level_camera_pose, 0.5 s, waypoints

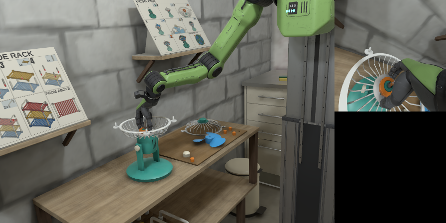R -122 408 1207, 2 100 -7, -50 7 86, 69, tips 16 5 125, 24 89 125, 6 89 125, -10 40 63. Base. Camera 613, -2 27 96, 100 7 0
R469602552502600493450507586069t500500500i500500500m500500500r500500500 B500500500

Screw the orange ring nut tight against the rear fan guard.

R469602551506597525401503512069t500499500i500499500r500500502
